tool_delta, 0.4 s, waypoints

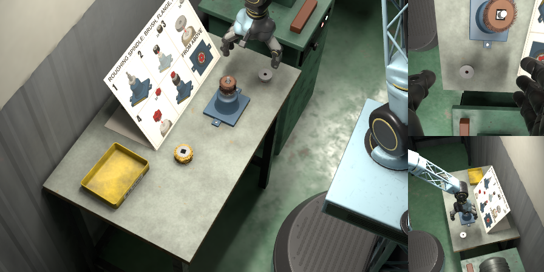R 140 1468 1219, 0 100 0, -88 0 48, 124, tips 0 -74 176, 30 74 178, 0 74 178, -30 74 178. Camera 1656, 0 85 53, 100 0 0

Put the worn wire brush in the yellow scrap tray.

R551518492500500500483t500510499i500492500m500491500r500491500
